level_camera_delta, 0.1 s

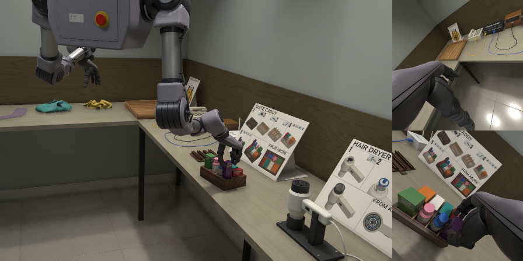R 162 553 1478, 0 100 1, 82 -1 58, 45, tips 15 17 124, 23 77 125, 5 77 125, -11 40 66, -27 38 59. L -525 341 1970, 0 100 0, -31 0 -95, 96, tips 15 12 123, 26 -105 124, 5 -106 125, -16 -106 122, -40 -102 103. Base. Camera 668, 1 28 96, 100 -5 0

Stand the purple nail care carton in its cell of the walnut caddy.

R500489500500500500499t500500500i500501500m500501500r500500500l500500500 L500500500
